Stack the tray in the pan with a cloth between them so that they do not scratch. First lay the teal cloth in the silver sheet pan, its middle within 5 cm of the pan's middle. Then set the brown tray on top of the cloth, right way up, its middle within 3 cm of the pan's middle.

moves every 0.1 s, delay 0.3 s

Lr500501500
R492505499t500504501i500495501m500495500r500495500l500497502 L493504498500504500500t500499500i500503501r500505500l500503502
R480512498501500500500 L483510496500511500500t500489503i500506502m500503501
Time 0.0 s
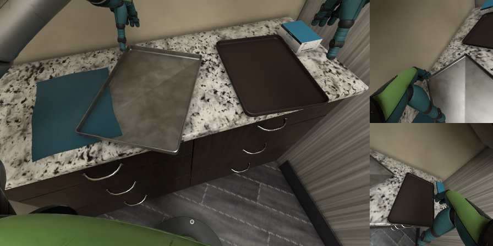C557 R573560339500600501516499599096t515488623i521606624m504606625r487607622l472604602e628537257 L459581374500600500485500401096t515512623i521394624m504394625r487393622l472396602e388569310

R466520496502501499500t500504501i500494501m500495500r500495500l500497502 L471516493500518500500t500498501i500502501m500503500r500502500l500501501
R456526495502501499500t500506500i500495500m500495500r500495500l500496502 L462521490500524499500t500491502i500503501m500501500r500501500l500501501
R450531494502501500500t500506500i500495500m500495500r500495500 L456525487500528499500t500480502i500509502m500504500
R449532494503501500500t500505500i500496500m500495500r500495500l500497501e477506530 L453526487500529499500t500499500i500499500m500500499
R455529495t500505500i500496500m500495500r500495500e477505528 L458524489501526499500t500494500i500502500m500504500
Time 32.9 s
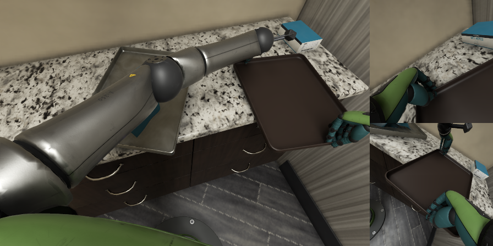C557 R609625310486597481466513593000t515540625i521554626m504552624r488548621l472550609e639564216 L560626403517597517516514402000t515460624i522447626m505447624r487447622l472446609e486573320

R495479502 L496478499e489488508
R496482502 L497483499
R497488501 L498488499
R498494501m500496498r501493496 L499494499
hold
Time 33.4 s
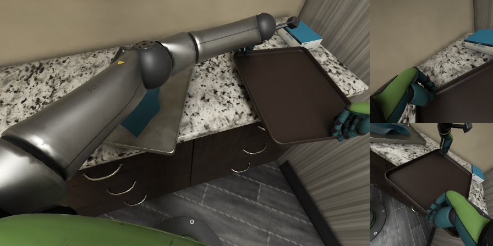C557 R606615310487597481466513593000t515539625i521553626m504552624r488548621l472550609e640562216 L557616403517597517516514402000t515460624i522447626m505447624r487447621l472446610e480567324

hold
Lt506463478m500508496
R492497500t500539478r502492496 L496496500
R479492500 L486492500
R465487500500501500500e500497509 L474487502500501499500
R456485500500502500500 L465485504500502499500
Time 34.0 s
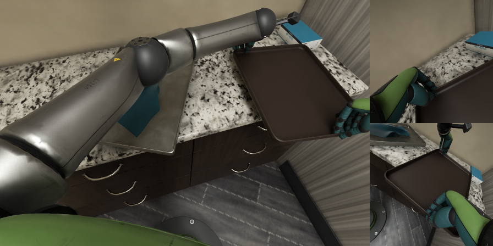C557 R606613310486597481466513593000t514540625i521553626m504552624r487548621l472550609e640561216 L557614403517597517516514402000t516460624i522447626m505447624r487447621l473446609e479566325

R452485500500503500500 L461485504500503500500t505463479i497524488l502504499
R451488500499503500500 L461488504500503500500e456495509
R449492500500503500500 L460491505500502500500e456495506
R448496499500504500500 L459495505500503499500e458498503
R448499499500504500500 L460497505500504499500
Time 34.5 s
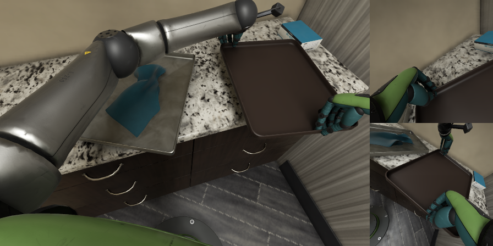C557 R588607310486597481469513594000t514540625i521554626m504552624r487548621l472550609e639561221 L542608404517597516512514402000t516460624i522447626m505446625r487447622l473446610e460565331

R445499500500504500500 L460498506500503500500
R446499501499504500500 L461499505500503500500
R447499500499504500500e481506547 L460500504499503500500t506463479m499507497
R447499500500504500500e477505548 L459501504499503499500
R448499501500504500500e472506549 L460500504500503499500
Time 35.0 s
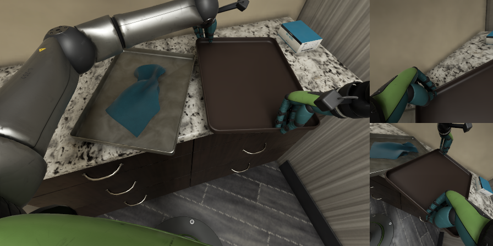C557 R559605310484597483476513596000t514540625i521554626m504552624r487548621l472550609e636565238 L520605407519597516506515401000t515460624i521447626m505447625r487447621l473446610e437564332

R447499501500504500500 L461500504500503500500
R446500500500504500500 L462500503500504500500e469497490
R446500500500504500500 L463500503500504500500e470496489
R448499501500504500500 L464499503500503500500e473497489
R447499501500504500500 L462500504500503500500l500504498e474498488
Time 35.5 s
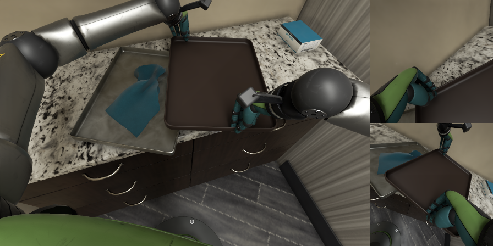C557 R530605310483597483483514598000t514539625i521553626m504552624r487548621l472550609e622569265 L498606409520597514498514401000t515460624i521447626m503447625r487447621l473446610e418565328

R446498501500504500500 L460501504500503499500e474498487
R446497501500504499500 L460501504500503499500
R448497501500505500500 L461499504500503500500
R448499501500504500500 L461500503500503500500
R448501501500504500500e447488518 L461502502500503500500
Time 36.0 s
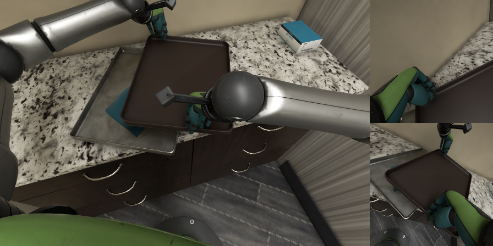C557 R500605310482597485491514599000t514540625i521554626m504552624r487548621l472550609e596571287 L477606412521597512490514402000t515460624i521447626m503447625r487447621l472446609e403563321

R453505501500503500500e455475515 L464506502500502500500
R463511501500502500500e465483509 L470510502500501500500
R472515500e473498504 L476513502
R480514500e481505501 L481513501
R488509500 L488509501
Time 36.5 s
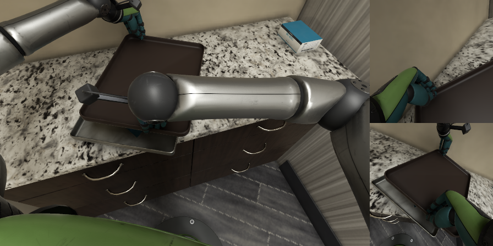C557 R472605310481597486498514599000t514540625i521553626m504552624r487548621l472550609e567566299 L456607413521597511483514403000t515460624i521447626m503447625r487447621l472446609e392563314

R495503500
hold
L500499500
hold
R501504500 L499503501
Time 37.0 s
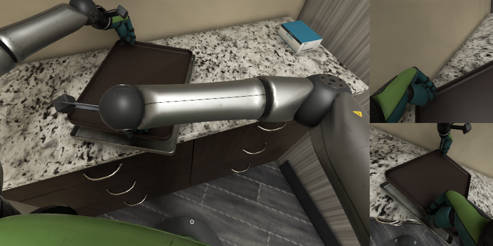C557 R462611310481597486499514599000t514540625i521554626m504552624r487548622l472550609e557566300 L447613414522597510482514403000t515460624i521447626m503447625r487447621l472446609e389564312

R502512501 L500508501
R503517502 L500512501500498499500
R502517502500499500500 L500513501
R501515502e502517496 L501513501
R500513501e501520495 L501512500
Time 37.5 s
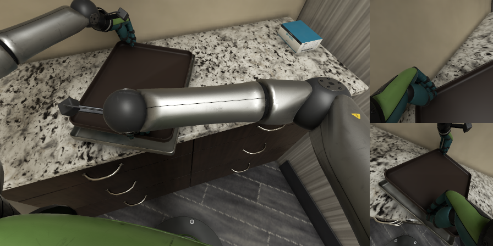C557 R463615311481597486499514599000t514540625i521554626m504552624r487548622l472550609e558568299 L447615414521597510482514403000t515460624i521447626m503447625r487447621l472446609e389565312

R500511501t501539478m500497499e500515496 L501512500
R500511501 L501512500t505464480r501506498l502504499
R500508500 L501510500
R500504500
hold
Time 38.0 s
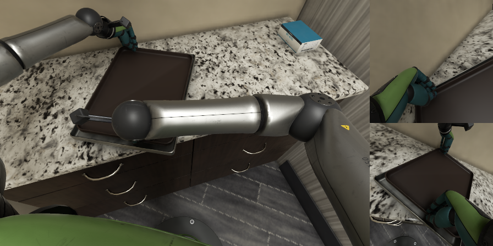C557 R463622311481597486498514599000t514539625i521554626m504552624r487547621l472550609e559576298 L448621415522597511483515403000t515460624i521447626m503447625r487447622l472446609e390567312

hold
hold
Rt500521491i499486494m500498499r501496498 L500503500500500501500t502480492i499512495m501503499r501503499l501502499
Rt500499500i500499500m500499500r500499500 Lt499500500i500501500m500501500r500501500l500501500
Ri500501500m500501500r500501500l500501500 Lt500501500i500499500m500499500r500499500l500499500
Rt500499500i500502500m500502500r500502500l500502500 Lt500501500i500498500m500498500r500498500l500498500
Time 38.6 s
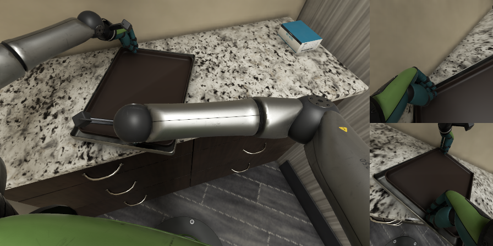C557 R463624311481597486498514599000t514539625i521554626m504552624r487548621l472550609e559577297 L448623415522597511483515403000t515460624i521447626m503447625r487447622l472446610e390568312

Rt500500499i500502499m500503500r500503500l500503500 Lt500500499i500497500m500497500r500497500l500498500
Rt500499499i500503500m500504500r500503500l500504500 Lt500501499i500493501m499495500r500496500l500496500
Rt500495499i500506500m500506501r500508500l500509500 Lt500504500i500491499m500491501r500494500l500494500
Ri500504500r500508500l500507500 Lt500505500i500489498m500490502r500493500l500494500
R500501500t500497500r500508500l500507500 Li501492499m500490503r500492501
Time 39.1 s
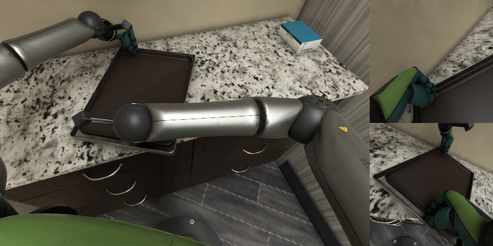C557 R463624311481597486498514599004t514536625i520556626m504554624r487550621l472553609e559577297 L448623415522597511483515403002t515464624i521447626m504447624r488445622l472444610e391568312

Lt501503500i501497500m500490504r500492501
Rt501498501 Lm500490504
Rt501497501 Lr499494502
R500496500 L500498501m500490504
R499487500 L500490500t500501501i500501500m500490504
R499481500t500496502 L500483500t499499500m500491503r499495502
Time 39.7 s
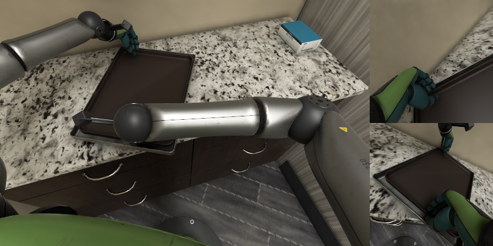C557 R463624311481597486498514599010t515535623i520560626m504559625r487560621l473563609e559577297 L448623415521597511483515403013t515469624i521439625m504442623r488440620l472437610e390568312

R501479501t500499501 L500479499t500497500m500498501r500501500e497489500
R501484501t500501500 L500483498t500497500m500506498r500504499
R500492500t500502499 Lm500507498
hold
hold
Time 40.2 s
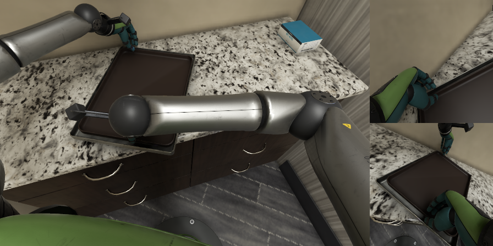C557 R463617311481597486498514599014t515531625i520560626m504559625r487561621l473563609e558574298 L448617414522597511483515403017t515468624i521440625m504432627r487435623l472437610e389565312

Lm500501500
R500494500t500495500i501505500m500506500r500505500l500505500 L500494498t500506500i500494500m500495500r500495500l500494500
R500483500t500489500i501511500m500512500r501511500l500510500 L499483494t500512500i500488500m500489500r501490500l500491500
R501474500t500485500i500515500m500515500r501514500l500512500e500477505 L498473490t500516500i500484500m500485500r501486500l500488500
R501468499t500483500i500517500m500516500r501512501l500517500e501461507 L498468487t500515500i500486500m500486500r500488500l500486500
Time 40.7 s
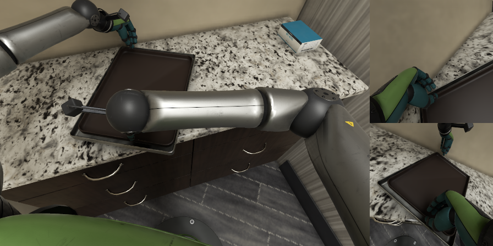C557 R463615311481597486498514599012t515533624i520561626m504560625r487561621l473563609e558573298 L448615414521597511483515403012t515467625i521440625m504439625r487438622l472437610e389564312

R500469499t500485500i500515500m500515500r500514500l500516500e501457506 L497470487r500490500
R500475499r500511500e500462504 L498476490l500494499
R500485500e500475501 L499486494
R500494500t500498500e500489500
hold
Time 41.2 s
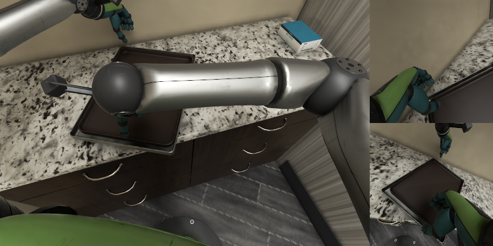C557 R463600311481597486498514599057t515511624i521584626m504583625r488582622l472587610e558559301 L446600408521597511483515403050t515486625i521421625m504421625r488420622l473419610e384560308

L500500500
L500500500
hold
hold
hold
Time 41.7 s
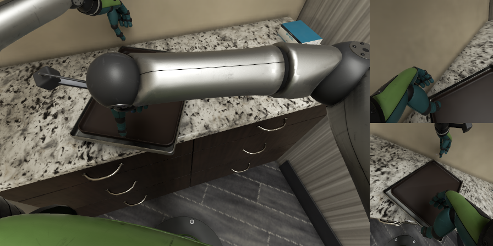C557 R463597311481597486498514599063t515508624i521586626m504586625r488586622l473588609e558552301 L446598407521597511483515403052t515487625i521420625m504420625r488419622l473417609e383558307

hold
hold
hold
hold
hold
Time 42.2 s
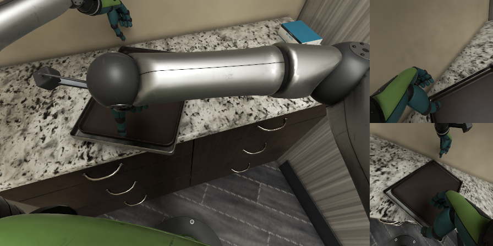C557 R463597311481597486498514599063t515508624i521586626m504586625r488586622l473588609e558552301 L446598407521597511483515403052t515487625i521420625m504420625r488419622l473417609e383558307

done
